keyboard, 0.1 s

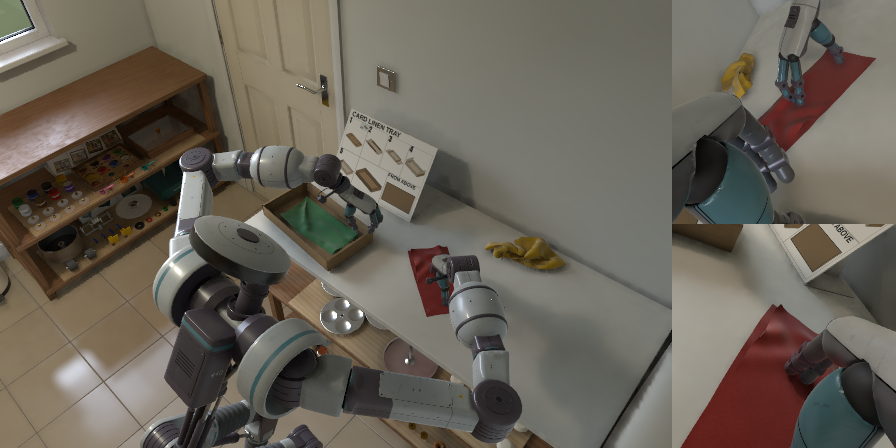R 265 1475 1165, 0 100 2, -11 -2 99, 119, tips 21 -9 151, 30 129 154, 6 131 154. L 13 1358 1341, -1 100 0, -98 -1 20, 31, tips 22 -32 153, 30 -83 155, 6 -83 155. Base. Camera 2293, -4 71 71, 100 6 0

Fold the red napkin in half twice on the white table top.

R> a4 s3 e2 x2 L> x1
